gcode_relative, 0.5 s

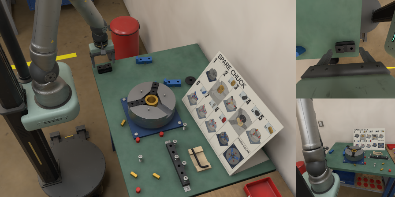R 303 150 54, -1 0 -100, -100 -2 1, 88. Base. Camera 156 -968 1140, 21 59 -78, 95 -31 1

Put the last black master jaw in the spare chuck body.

G91 G1 X-0.4 Y0.6 Z-1.4
